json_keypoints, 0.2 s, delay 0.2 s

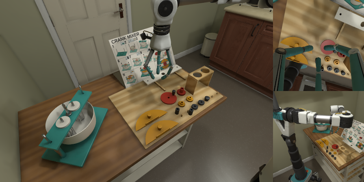R 385 -380 194, 0 0 -100, -63 -78 0, 35, tips 0 -24 199, 21 12 199, -21 12 199. Base. Camera 216 132 616, 35 -62 -70, -89 -45 -5
{"arm": {"points": [384.7, -379.5, 314.3, 402.5, -358.4, 194.4, 367.9, -400.9, 194.3], "thumb": [0.0, -23.9, 199.3], "index": [20.5, 11.9, 199.2], "middle": [-20.6, 11.9, 199.3]}, "base": [0.0, 0.0, 0.000]}

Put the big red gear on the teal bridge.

{"arm": {"points": [306.8, -470.0, 297.8, 327.4, -452.3, 177.8, 286.4, -488.1, 177.8], "thumb": [0.0, -23.9, 199.2], "index": [20.1, 11.4, 199.1], "middle": [-20.8, 11.8, 199.3]}, "base": [0.1, -0.1, 0.000]}
